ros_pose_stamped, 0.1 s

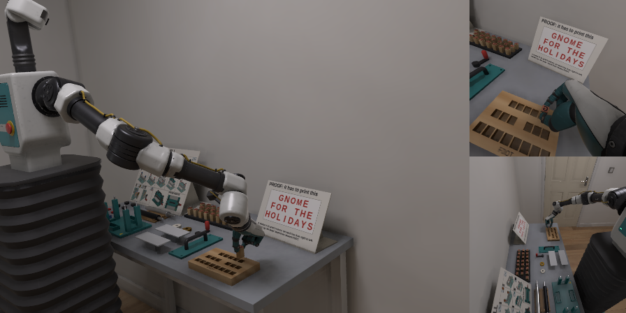R 272 -599 72, 4 41 -91, 100 -9 0, 5, tips 16 33 124, 16 60 125, 6 45 63, -10 43 56, -22 42 51. Base. Camera -631 -1367 595, 75 63 -20, 63 -77 -8
pose: {position: {x: 0.2721, y: -0.5987, z: 0.0724}, orientation: {x: -0.722, y: -0.659, z: -0.154, w: 0.141}}
gripper: {position: 0.0047}
thumb: {thumb_x: 0.0158, thumb_y: 0.0329, thumb_z: 0.1239}
index: {index_x: 0.0162, index_y: 0.0603, index_z: 0.1251}
middle: {middle_x: 0.0062, middle_y: 0.0448, middle_z: 0.0625}
ring: {ring_x: -0.0104, ring_y: 0.0432, ring_z: 0.0559}
little: {little_x: -0.0219, little_y: 0.0416, little_z: 0.0509}
base: {forward: 0.0000, left: 0.0000, turn_left: 0.000}

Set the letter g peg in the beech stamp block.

pose: {position: {x: 0.2716, y: -0.5984, z: 0.0620}, orientation: {x: -0.722, y: -0.660, z: -0.154, w: 0.141}}
gripper: {position: 0.0000}
thumb: {thumb_x: 0.0181, thumb_y: 0.0490, thumb_z: 0.1188}
index: {index_x: 0.0185, index_y: 0.0445, index_z: 0.1192}
middle: {middle_x: 0.0062, middle_y: 0.0448, middle_z: 0.0624}
ring: {ring_x: -0.0108, ring_y: 0.0428, ring_z: 0.0555}
little: {little_x: -0.0212, little_y: 0.0407, little_z: 0.0514}
base: {forward: 0.0000, left: -0.0001, turn_left: 0.000}
